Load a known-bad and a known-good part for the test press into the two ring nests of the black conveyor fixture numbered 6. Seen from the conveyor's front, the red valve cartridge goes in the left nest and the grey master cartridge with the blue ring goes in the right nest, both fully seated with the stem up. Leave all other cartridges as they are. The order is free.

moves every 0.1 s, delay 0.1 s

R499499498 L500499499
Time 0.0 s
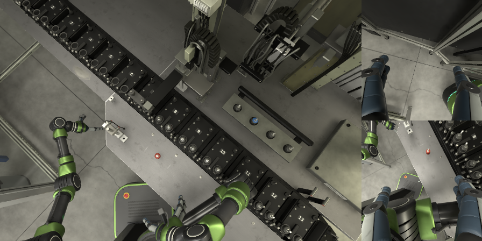C579 R482706208478592532589505546126t500425646i512574647m488574647e555722226 L347852317522590537586500448126t500575645i512426647m488426647e347794224

R499498499 L500498499
R499495499e498496503 L500495499e500494501
R499490499e498491503 L499489499e500489501
R499484498e498485503 L499483499e500482501
R500478498e498479503 L499477499e500477501
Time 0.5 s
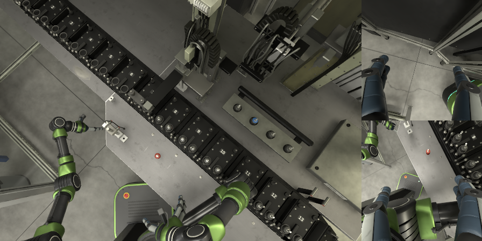C579 R482703209478592532589505546126t500425646i512574647m488574647e555719226 L347849317522590537586501448126t500575645i512426647m488426647e347791223

R500472498e498473503 L500472499e500473501
R500466498e498468503 L500467499e500471501
R499466498e498467503 L500466499e500470501
R499467499e498468503 L499467499e500470501
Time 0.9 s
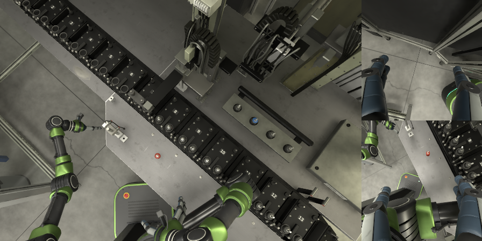C579 R482693208478592532589505546126t500425646i512574647m488574647e555709226 L347840317522590537586501448126t500575645i512426647m488426647e347783223

R499469499e498471503 L499469499e500470501
R499470499e498472503 L499470499e500470501
R499470498e498472503 L500470500e500470501
R499472498e498473503 L500471499e500470501
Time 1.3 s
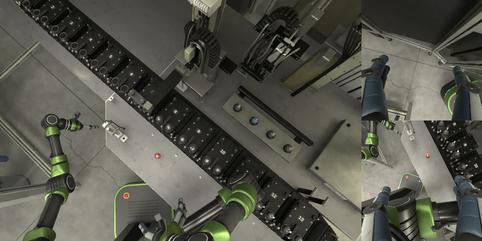C579 R482685208478592532589505546126t500425646i512574647m488574647e555700226 L347831317522590537586501448126t500575645i512426647m488426647e347774223

R499471498e498473503 L500471499e500470501
R499471498e498472503 L499470499e500470501
R499471499e498473503 L499471499e500470502
R499471499e498472503 L499471499e500470502
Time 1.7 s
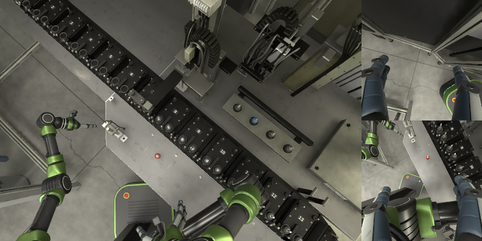C579 R482676208478592532589505546126t500425646i512574647m488574647e555690226 L347822317522590537586501448126t500575645i512426647m488426647e347764223

R499470499e498472503 L500471499e500470501
R499470498e498471503 L500470499e500470501
R500470498e498472503 L500470499e500470501
R500471498e498472503 L499470499e500470502
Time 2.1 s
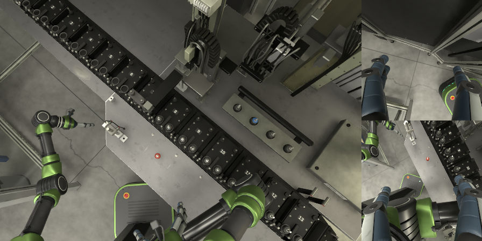C579 R482666208478592532589505546126t500425646i512574647m488574647e555681226 L347812317522590537586501448126t500575645i512426647m488426647e347755223

R499472498e498473503 L499471499e500470502
R499471498e498473504 L499471499e500470502
R499471499e498473504 L500471499e500470501
R499471499e498473504 L500471499e500470501
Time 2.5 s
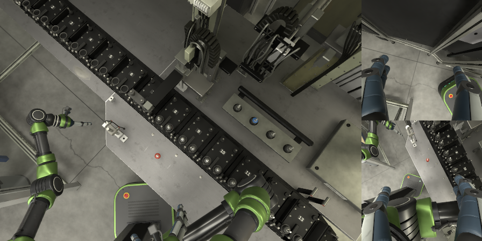C579 R482657208478592532589505546126t500425646i512574647m488574647e555672226 L347803317522590537586501448126t500575645i512426647m488426647e347746223

R499471498e498473504 L500471499e500470501
R499472498e498473503 L499472499e500470502
R499474498e498476503 L499474499e499470502
R499479498e498481503 L499479499e499471502
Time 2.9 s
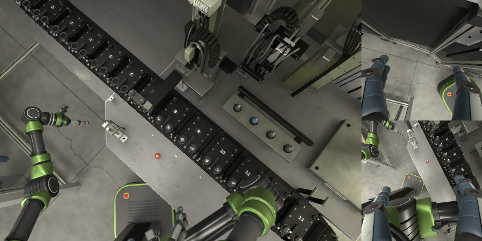C579 R482648208478592532589505546126t500425646i512574647m488574647e555663226 L347794317522590537586501448126t500575645i512426647m488426647e347737223

R499485498 L499484499e500478502
R499491498
L500495499
hold
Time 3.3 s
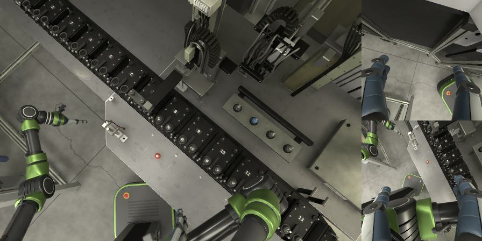C579 R482644208478592532589505546126t500425646i512574647m488574647e555660226 L347790317522590537586500448126t500575645i512426647m488426647e347732224

hold
hold
R502493500499496502500t500503500i500497500m500497500 L504497496501499500500t500497500i500504500m500504500
R505486501496490504500t500511500i500489500m500489500 L509495492t500488500i500512500m500512500
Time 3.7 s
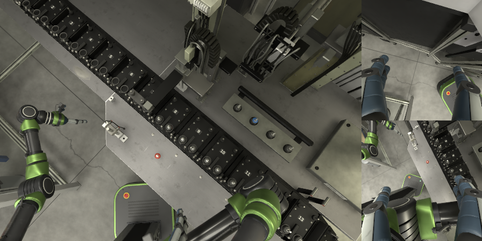C579 R482643208478592532588505547126t500426646i512573647m488573647e555659226 L348789317522590537586501448126t500575646i512427647m488427647e347732223

R510477505493483507500t500512500i500488500m500488500 L517491488502498500500t500488500i500512500m500512500
R515471509491476510500t500511499i500489499m500489499 L522488484503497499500t500489500i500511500m500511500
R519469515489472512500t500510499i500490499m500490499 L527485479504497499500t500489500i500511500m500511500
R521471518488469513500t500511500i500489500m500489500 L531483475504497499500t500489500i500511500m500511500
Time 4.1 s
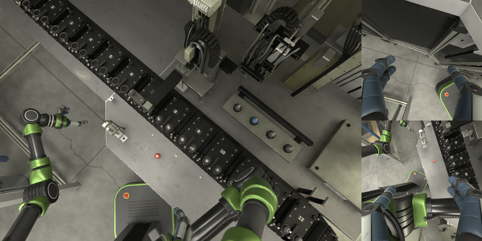C579 R486635211463591516574519564102t500440645i512559647m488559647e548664235 L354786313521589540587502451102t500561646i512441647m488441647e351738216

R522476521488468513500t500512500i500488500m500488500 L533482472504498499500t500489500i500511500m500511500
R523482523488467514500t500513500i500487500m500487500 L533481469504498499500t500489500i500511500m500511500
R523488524488467513500t500512500i500488500m500488500 L533481467504499499500t500489500i500511500m500511500
R524494524488467513500t500512500i500488500m500488500 L533481465504500499500t500489500i500511500m500511500
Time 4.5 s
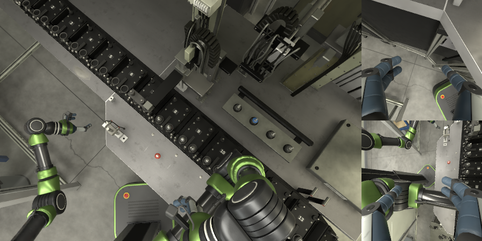C579 R493628218448585487543539582073t500454645i512544646m488544646e537673246 L365781304520587545588504453076t500547646i512454647m488454647e357744204

R524501524488467512500t500501500i500499500m500499500 L533482464504501499500t500489500i500511500m500511500
R525507524488466511500t500508500i500494500m500494500 L533483463504501499500t500497500i500502500m500502500
R526513523488466510500t500503500i500497500m500497500 L533484462504502499500t500488498i500509499m500509499
R527518522488466510500t500505500i500495500m500495500 L532485462504502499500t500498499i500502499m500502499
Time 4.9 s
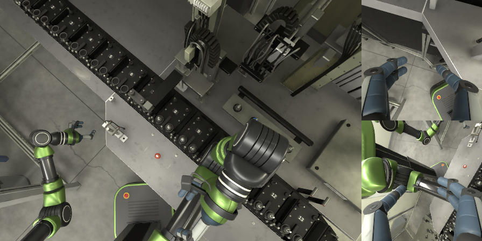C579 R502629225448573456505553584059t500462646i512538647m488538647e524682253 L376775293521585548588506453058t500538646i512462647m488462647e362749191

R529524520489465509500t500503500 L532486461504503500500t500488498i500510499m500510499
R531529519490465509500t500513498i500490499m500490499 L533487461504503500500t500501500i500501500m500501500
R534533518491464508500t500502500i500498500m500498500 L533488462504503500500
R536537517492464508500t500508498i500493499m500493499 L534489463504504499500
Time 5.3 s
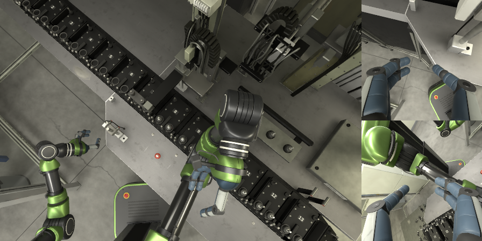C579 R512638232463561430468562572044t500470645i512531646m488531646e514694254 L387771281522583552587508451047t500533645i512468646m488468646e365751179

R539541517493464508500t500495501i500503501m500503501 L535490463503504499500t500503501
R541544517494464508500i500502500m500502500 L536491464503505499500i500499500m500499500
R543546518495464509500 L538492466504505499500
R544548520497463510500 L539493467504506499500
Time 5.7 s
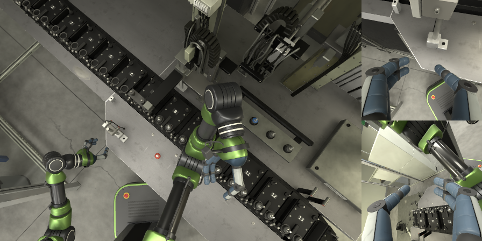C579 R526651238488553416437562548050t500466646i512533646m488533646e505706251 L399768270524581554584510447052t500536646i512467646m488467646e365751168

R544549522498464510500i500501500m500501500 L540493469504507499500
R543550524499465511500 L542493471504507499500
R542549526499466512500 L543494474504508499500
R541549528499466513500 L545495476504508499500
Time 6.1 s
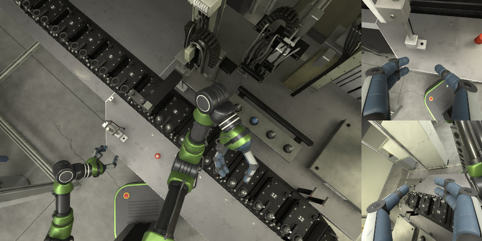C579 R541668246514550414417553517051t500465646i512534646m488534646e500716245 L413766261528578555580512441052t500536646i512467646m488467646e364751162

R539549531499467514500 L546496479504509499500
R537548533499468514500 L547496482504509499500
R535548536499468515500 L548497485504509499500
R534547539498469516500 L549497488504509499500
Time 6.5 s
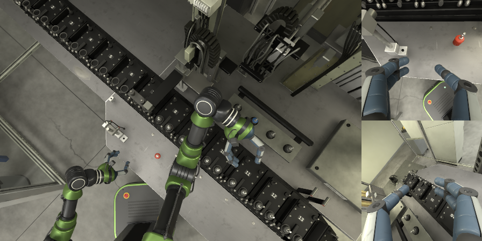C579 R553684257535552422409538485051t500465646i512534646m488534646e498722240 L428765255534576556574515435052t500536646i512467646m488467646e362751162

R532547541497469517500 L549498490504509499500
R530546543496469517500 L550499492503508499500
R528545545495470517500 L549501495503508499500
R527544546494470517500 L549502496503507499500
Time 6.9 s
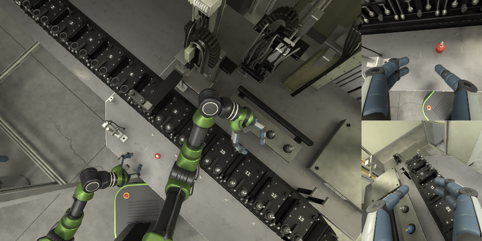C579 R563699271549556433414519453051t500465646i512534646m488534646e498725237 L444765253539574555568517429052t500536646i512467646m488467646e365751168

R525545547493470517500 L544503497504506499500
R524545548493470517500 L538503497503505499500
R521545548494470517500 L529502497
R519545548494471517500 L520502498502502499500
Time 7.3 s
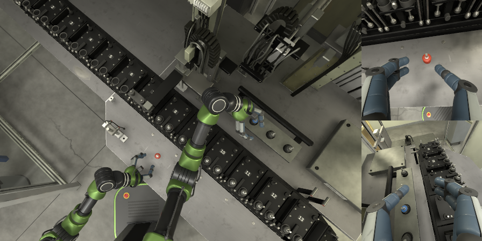C579 R571715288557561445432498427051t500465646i512534646m488534646e500725237 L458766253543572555564519426052t500536646i512467646m488467646e369751173

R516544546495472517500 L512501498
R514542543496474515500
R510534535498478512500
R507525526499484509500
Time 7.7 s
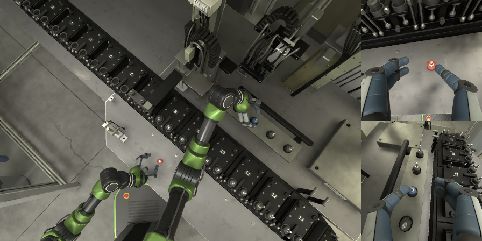C579 R575729302560568457457482412051t500465646i512534646m488534646e503723238 L461766253543571556564520426052t500536646i512467646m488467646e370751174

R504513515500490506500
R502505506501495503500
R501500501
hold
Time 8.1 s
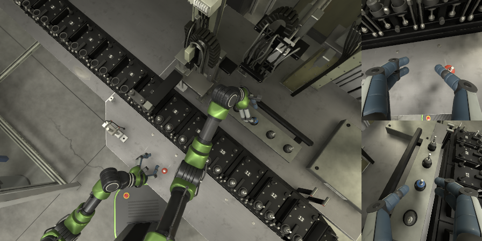C579 R576733306560571462465480408051t500465646i512534646m488534646e504722238 L461766253544571556564520425052t500536646i512467646m488467646e370751174

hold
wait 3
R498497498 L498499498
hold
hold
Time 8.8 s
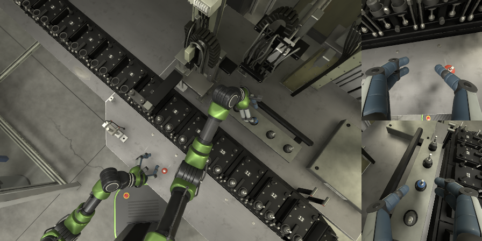C579 R577733306560571462465481408051t500465646i512534646m488534646e504722238 L461766252544571556564520425052t500536646i512467646m488467646e370751174

hold
hold
L502499493
L506499486
L511499475
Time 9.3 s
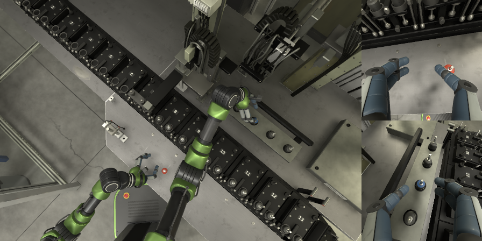C579 R576733306560571462465481408051t500465646i512534646m488534646e504722238 L462766251544571556564520425052t500536646i512467646m488467646e370751173

L515500466
L518500461
L518500461
L515500468
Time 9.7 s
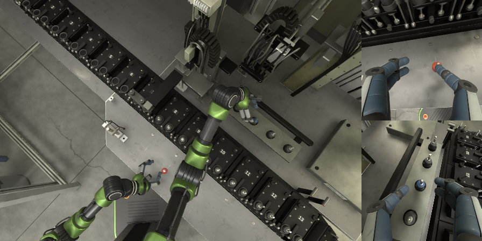C579 R576733306560571462465481408051t500465646i512534646m488534646e504722238 L466766242543571556564520426052t500536646i512467646m488467646e368751171

L511499475
L506499485
hold
hold
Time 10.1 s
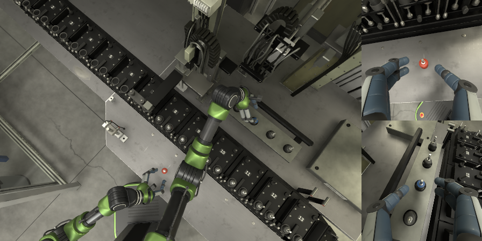C579 R577733306560571462465481408051t500465646i512534646m488534646e504722238 L470766234543571556564520426052t500536646i512467646m488467646e367751170

hold
hold
R502505497 L502506502
R506513495 L505513506
R511523492 L509522510499500499500
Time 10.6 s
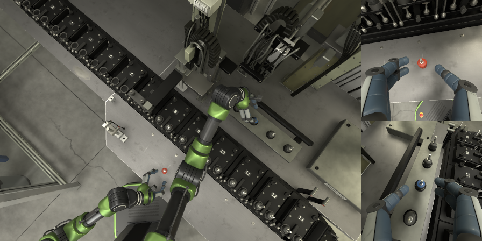C579 R577734306560571462465481408051t500465646i512534646m488534646e504723237 L471767234544571556564520425052t500536646i512467646m488467646e367751170

R514529490 L511527513
R513529489 L511527513
R512525490 L509524511
R509518492 L506519508
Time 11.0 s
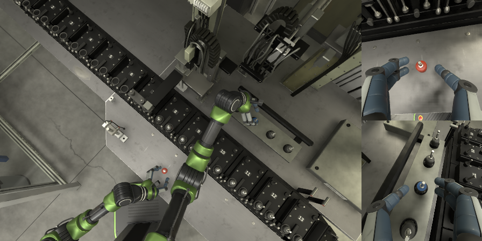C579 R581743303560571462465480408051t500465646i512534646m488534646e505725234 L474776239544571555564519425052t500536646i512467646m488467646e370751172

R506514494 L504514506
R503508495 L502509503
R502504497
hold
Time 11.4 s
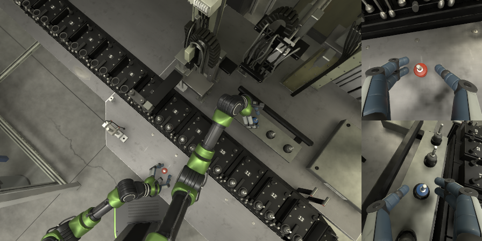C579 R584748302560571462465481408051t500465646i512534646m488534646e505726233 L476780241544571555564518425052t500536646i512467646m488467646e371751173

Rt500504500i500496500m500496500 Lt500496500i500504500m500504500
Rt500512500i500488500m500488500 Lt500488500i500511500m500511500
Rt500512500 Lt500488500i500511501m500511501
Rt500513500i500488500m500488500 Lt500488499i500511500m500511500
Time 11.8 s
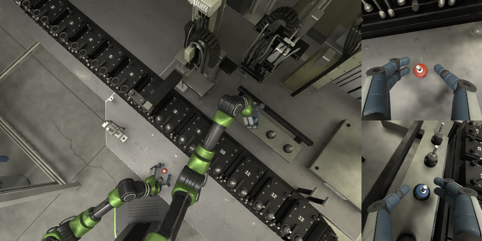C579 R584748302560571462465481408039t500471646i512528647m488528647e505726233 L476780241544571555564518425040t500529646i512472646m488472646e371751173

Rt500502500i500499500m500499500 Lt500498500i500501500m500501500
Rt500505498i500496499m500496499 Lt500495499i500503499m500504499
Rt500501500i500495500m500499500 Lt500492497i500505498m500506498
Rt500505499i500497500m500496500 Lt500489497i500508498m500508498
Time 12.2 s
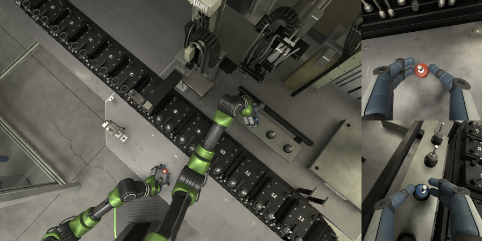C579 R584748302560571462465481408026t500479645i512521646m488522646e505726233 L476780241544571555564518425027t500522645i512478646m488478646e371751173

Rt500508498i500496499m500494499
Rt500511496i500495498m500492497 Lt500494498m500508498
R498498499t500509497m500491497 L499499499t500494498i500503499m500510497
R498494499i500496499m500489497 L499495499i500502500m500511497
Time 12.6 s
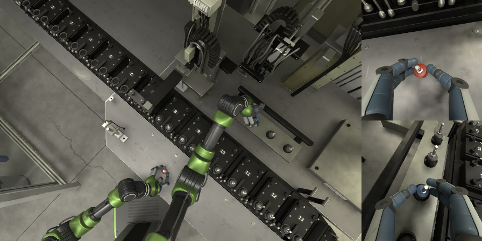C579 R584748302560571462465481408020t500482644i512516645m488523647e505726233 L476780241544571555564518425020t500518644i512485645m488478647e371751173

R498489498 L499489499
R499483498 L499481499
R499479498 L499476499
R499478499 L499476499
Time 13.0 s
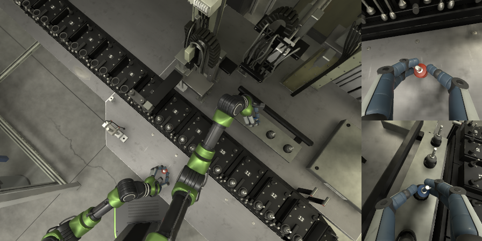C579 R584745302560571462465481408018t500482644i512513644m488523647e506726233 L476777241544571555564519425019t500518644i512486645m488478647e372751173

R499481499 L499479499
R499487499 L499485499
hold
hold
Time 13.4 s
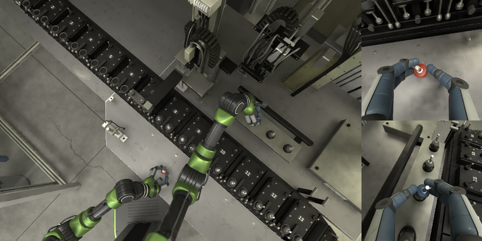C579 R584739302560571462465481408018t500482644i512513644m488523647e506725234 L476771241544571555564518425019t500518644i512486645m488478647e373751174

hold
hold
R492494499500499500500 L495495506
R485490501500497500500 L490489514
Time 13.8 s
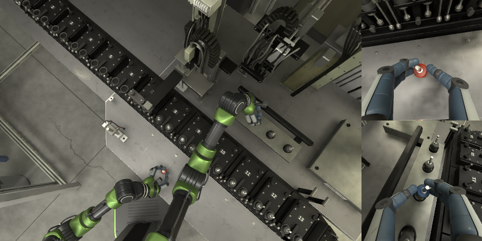C579 R584739302560571463465481408018t500482644i512513644m488523647e506725234 L476770241544571555564519425019t500518644i512486645m488478647e373751174

R473484502500495500500 L483481527501500501500
R463480503499493499500 L478475537
R454477502499492499500m500488496 L474469546501499501500
R448476501499491500500 L473465551500498501500
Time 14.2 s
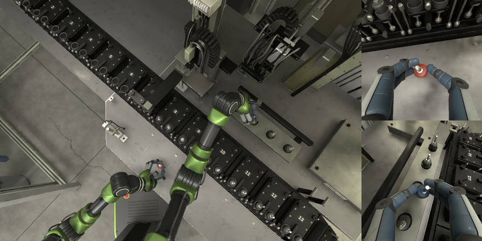C579 R574733303563570467472480406018t500482644i512513644m488523647e501727234 L470763252544571556564519425019t500518644i512486645m488478647e375750178

R444476500499491500500 L472464553
R442478499499491500500 L471464553501498501500
R442480500499492500500 L469464552
R441482500499492500500 L467464552501498502500
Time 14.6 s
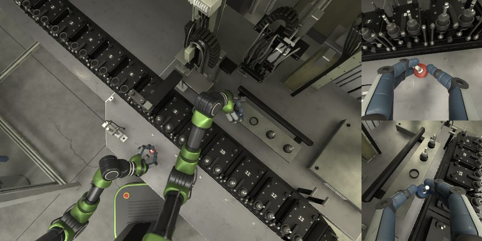C579 R556726303566570473482480404018t500482644i512513644m488522647e494730232 L461752269542571557565520427019t500518644i512486645m488478647e380748188

R441482501499492500500 L465465551t500495499m500512497
R440483502499491500500 L463467551
R440484504499491500500 L461470550501499501500
R440485506499492500500 L459472550
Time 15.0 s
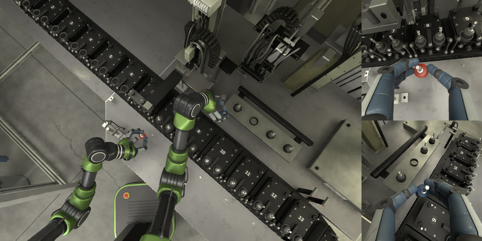C579 R537721304569570479491479403018t500482644i512513644m488522647e485732232 L449742286541571557565521427019t500519645i512486645m488479647e382744201

R441486509500492501500 L457475551501499501500t500493498i500501500
R441486511500492501500 L456479551
R442487514500491501500 L455483552501499502500
R442487517499491500500 L456487553
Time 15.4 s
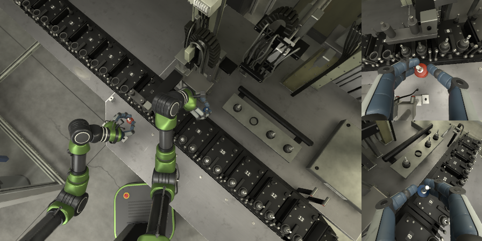C579 R519717308570570485501479402018t500482644i512513644m488522647e477731234 L436735303539571558566522428019t500519645i512487645m488479647e380738214

R443488519499491500500 L457493555
R444488521499491500500 L459498556
R446489524499491500500 L462504558501499501500
R447490526500491500500t500506499m500487496 L466509559501498501500
